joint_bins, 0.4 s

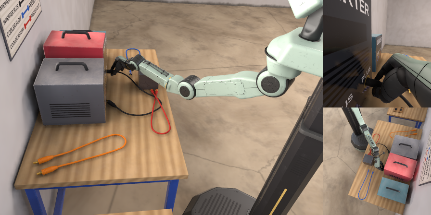R joints 7 54 42 -18 -41 65, 981 -121 863, 56 23 -80, 57 -80 17, 6, tips 15 39 148, 21 74 150, 8 54 76, -13 52 68. Torso joints 507. Base. Camera 41 995 1725, 36 -70 -61, -85 -51 8

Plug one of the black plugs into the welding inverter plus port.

129 129 127 129 129 127 0 128 128 129 128 129 128 128 128 128 128 128 128 128 128 128 128
